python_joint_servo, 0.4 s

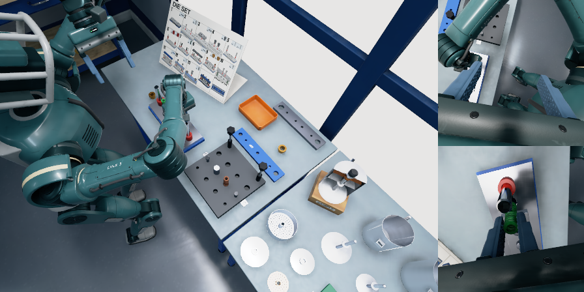R joints 111 17 -109 97 -71 76 150, 432 -22 969, 0 0 -100, -97 -25 0, 19. L joints 125 22 -60 100 123 -91 -157, 285 -28 1296, 15 -50 -85, -96 -28 0, 82. Torso joints 363. Base. Camera 349 -600 1808, 18 44 -88, 93 -38 1
right.servo_j([1.941, 0.291, -1.896, 1.686, -1.233, 1.328, 2.614])
right.gripper.move(0.019)
left.servo_j([2.177, 0.385, -1.048, 1.751, 2.139, -1.581, -2.741])
left.gripper.move(0.082)
torso.move(0.363)
base.move(0.000, 0.000, 0.000)

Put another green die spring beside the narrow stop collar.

right.servo_j([1.932, 0.290, -1.903, 1.688, -1.242, 1.317, 2.617])
right.gripper.move(0.000)
